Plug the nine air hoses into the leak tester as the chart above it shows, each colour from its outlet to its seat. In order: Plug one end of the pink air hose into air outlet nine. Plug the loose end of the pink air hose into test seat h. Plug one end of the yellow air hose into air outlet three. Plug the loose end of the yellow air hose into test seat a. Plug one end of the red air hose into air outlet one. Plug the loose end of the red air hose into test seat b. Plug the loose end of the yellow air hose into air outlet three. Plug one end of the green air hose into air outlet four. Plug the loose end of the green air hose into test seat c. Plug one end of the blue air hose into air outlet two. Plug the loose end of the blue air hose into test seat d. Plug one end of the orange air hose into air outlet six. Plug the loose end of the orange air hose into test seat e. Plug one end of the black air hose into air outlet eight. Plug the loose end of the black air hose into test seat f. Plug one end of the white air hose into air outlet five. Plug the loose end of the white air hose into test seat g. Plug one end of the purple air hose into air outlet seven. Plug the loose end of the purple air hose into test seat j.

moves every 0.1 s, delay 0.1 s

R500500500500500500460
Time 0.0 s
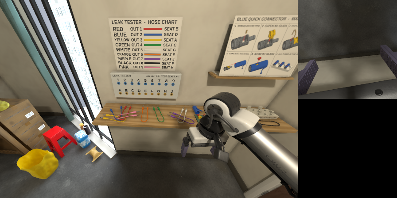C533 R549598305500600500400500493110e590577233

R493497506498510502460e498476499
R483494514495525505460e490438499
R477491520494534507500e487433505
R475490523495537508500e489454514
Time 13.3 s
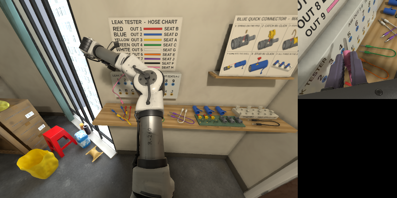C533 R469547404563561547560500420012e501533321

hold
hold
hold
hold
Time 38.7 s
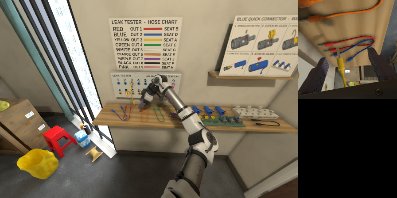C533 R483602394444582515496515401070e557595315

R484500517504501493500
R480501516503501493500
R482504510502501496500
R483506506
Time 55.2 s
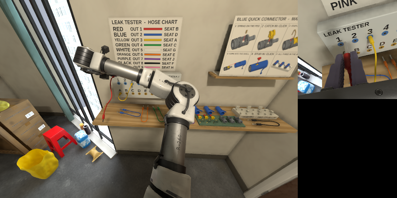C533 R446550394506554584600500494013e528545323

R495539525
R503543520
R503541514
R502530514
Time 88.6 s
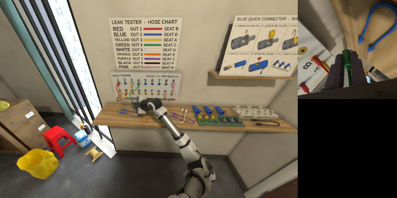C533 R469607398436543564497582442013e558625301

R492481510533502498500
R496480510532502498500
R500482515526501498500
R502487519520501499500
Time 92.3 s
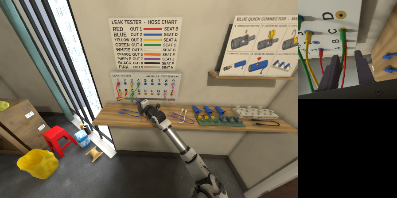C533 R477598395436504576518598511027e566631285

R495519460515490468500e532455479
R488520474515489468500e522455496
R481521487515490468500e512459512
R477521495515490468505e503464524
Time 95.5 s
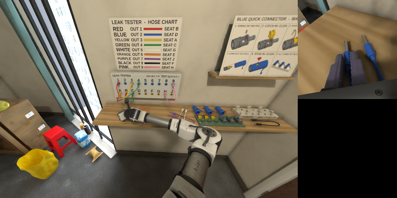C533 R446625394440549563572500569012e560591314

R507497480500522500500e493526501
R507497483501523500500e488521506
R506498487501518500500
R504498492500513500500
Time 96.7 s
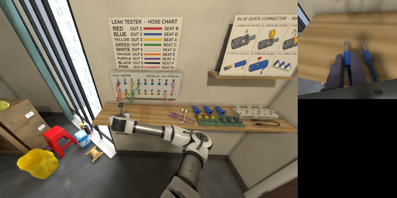C533 R451613379474551582596501530012e554599317

R508442488498506499500
R507440494499505499500
R506440499500505500500
R506440503501504500500
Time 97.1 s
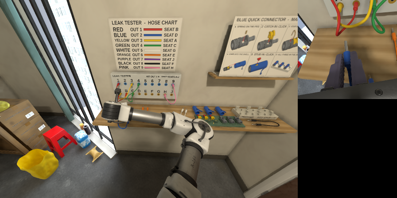C533 R455589373482553583598500521012e551583321

R506441508501504500500
R504445515502505500500
R501463532502508500500
R499483549502511500500
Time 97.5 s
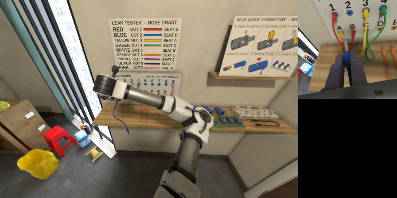C533 R457563376488552584599500514012e546569322

R498502555502511500500
R497516550503509500500
R497529536502505500500
R497536524501502500500
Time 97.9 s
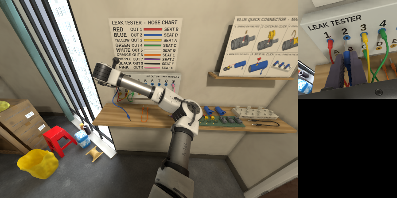C533 R456562398501550586600500499012e537565327

R498531519
R499521518
R499511512
hold
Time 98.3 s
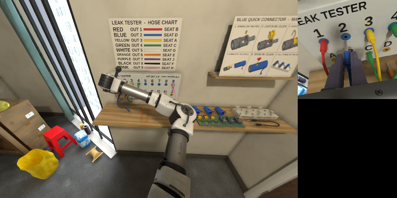C533 R455574407503550587600500497012e535571329

hold
R501500500
hold
hold
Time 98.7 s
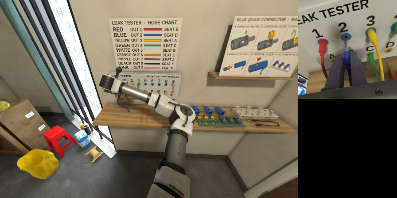C533 R454575408503550587600500497012e534572329

hold
hold
hold
hold
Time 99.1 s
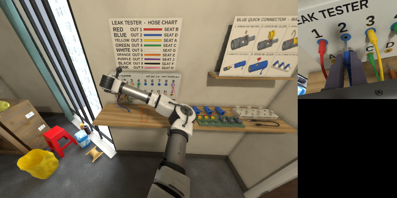C533 R455575408503550587600500497012e535572329

hold
hold
hold
hold
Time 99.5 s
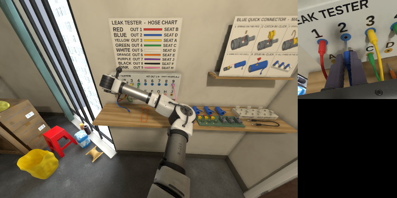C533 R455575408503550587600500497012e535572329

R501498500499501500500
R502497500
R502498503
R502500507
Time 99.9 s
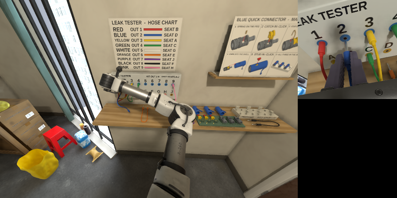C533 R455574409504550586600500496012e534571329

R501500510
R501500511
R502500515
R502500517
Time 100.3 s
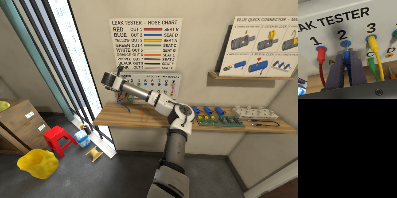C533 R455574413503551586600500497012e534572329

R502500517500501500500
R502500517
hold
R502500508
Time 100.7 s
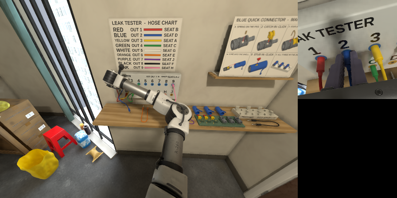C533 R455574418503552585600500496012e531571330

hold
hold
R502500504502501500515
R501499501
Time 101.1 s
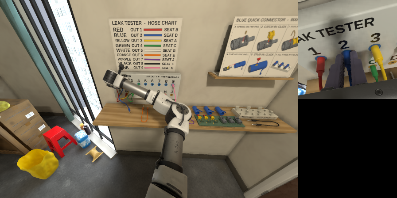C533 R455574418503552585600500496012e531571331

hold
R501499501501500500500
hold
R501498497
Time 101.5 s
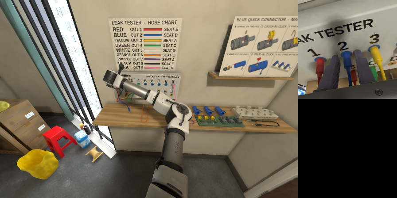C533 R456574418504551586600500496027e531571330

R504488480499502503500
R510479462497504508500
R523486456493507516500
R533499456489511523500
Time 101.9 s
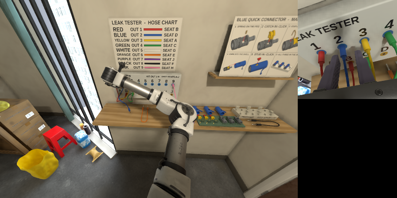C533 R459568407502554584599509492027e535570329

R538507457487513527500
R537509458487513528500e534523481
R532513464487513528500e533522479
R526518470487513528500e527525480
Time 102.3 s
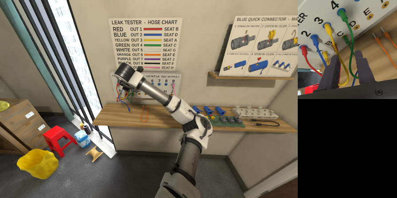C533 R475571389492568573585543470027e549579322

R519524477486514528500e524525480
R513527482486514528500e520532481
R509529486487513528500e511541484
R506532490487513528500e506549484
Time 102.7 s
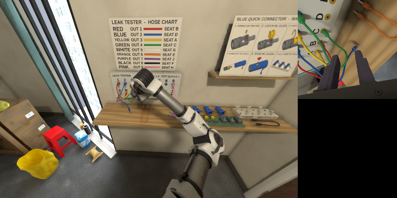C533 R483581380476574562553564444027e560590313

R503534494487513528500
R501535496487513528500
R499534500487513528500
R497534504487513528533
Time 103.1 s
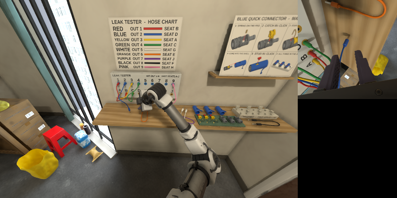C533 R484596377456571554512565425027e561613305

R492534511488513527500
R486533519489512526500
R481527527491510521500
R478521530493507515500
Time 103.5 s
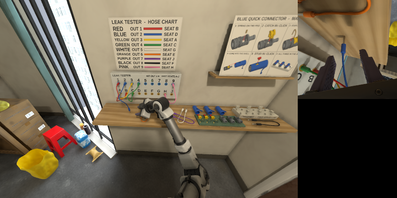C533 R480608382441561552477549416043e554634298

R481514526495505510500
R487509518497503506500
R494503509
hold
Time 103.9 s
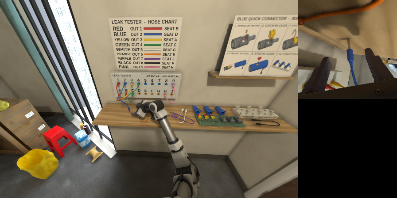C533 R472616393435555552463536415060e546639300

R500499501501500500500
R500500500
R499501500500501500474
R492503503497502501500
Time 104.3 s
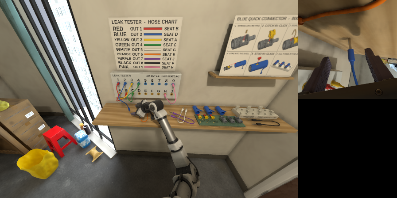C533 R472616393435554552462537415060e546639301

R485506506494502502500
R483506507494502501500
R484504508
R485501507
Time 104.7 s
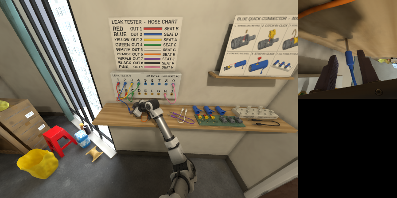C533 R466618396435557550459530414034e543638304

R487501507500500500466
R492501504
hold
hold
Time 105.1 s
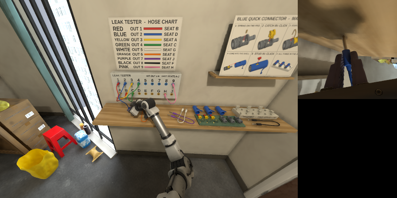C533 R461618398435557550459530414013e540636307

R504498500501500500500
R520492499509498497500
R537485498518496494500
R539483500525495493500
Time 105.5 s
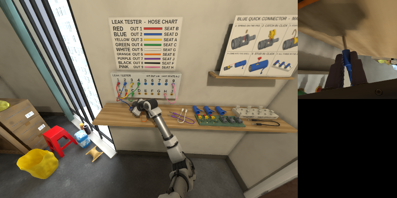C533 R467616398436554554462539416013e542637305

R532484503528494492500
R523485505530494490500
R516483506530494490500
R508481506530494491500
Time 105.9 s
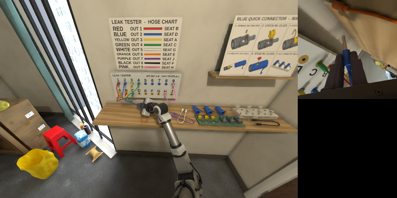C533 R480609399436536568476575438013e547642295

R502481506531494491500e499507490
R497480506531494491500
R495480507529494491500
R495484512525495492500
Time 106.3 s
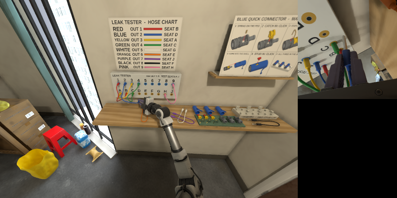C533 R480600402433512573492597477013e547645291

R497488516519496494500
R498493511510498497500
hold
hold
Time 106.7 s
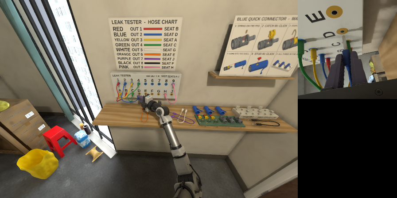C533 R479596407430500571500600500013e547644294

hold
R501501501501500500500
R501501502
R500500505
R500500508
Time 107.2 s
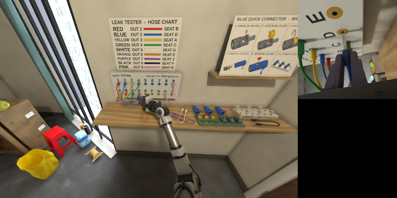C533 R479596408430499571500600501013e546644294

R501500510
R502500512
R501500515
R501500516
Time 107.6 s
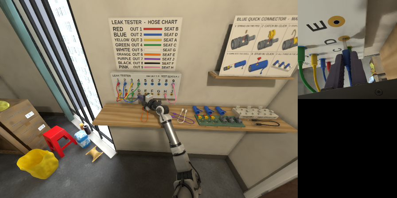C533 R479596411430499571500600501013e546642296

R501500516
R500500516
R500500512
hold
